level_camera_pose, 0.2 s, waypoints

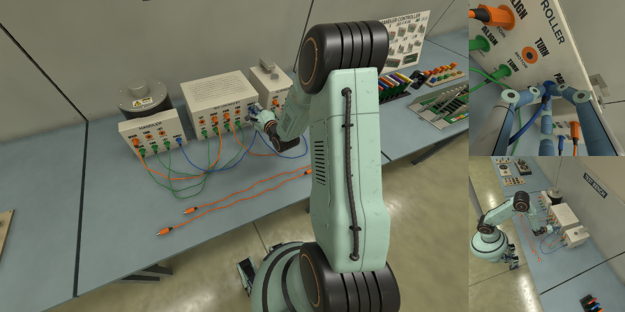R 83 554 631, -37 28 89, 75 -48 46, 8, tips 0 -11 146, 10 6 146, -10 5 146. Base. Head -22 55. Camera 670, 0 82 57, 100 0 0
R521638408463528589575452546008t500500500i500500500m500500500 B500500500 E500500

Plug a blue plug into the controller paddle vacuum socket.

R521638407463528589575452546000t500505498i494496497m507497497
